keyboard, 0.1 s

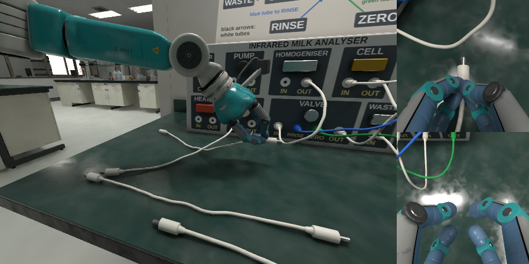R 469 -38 137, 18 82 54, 49 40 -77, 22, tips 0 -18 123, 18 0 123, 0 18 123, -18 0 123. L 136 120 328, 71 71 2, 52 -50 -70, 0, tips 0 3 122, 6 0 124, 0 -10 123, -10 0 122. Base. Head 19 19. Camera 192, 0 33 95, 100 0 0

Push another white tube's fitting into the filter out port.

L> w3 q3
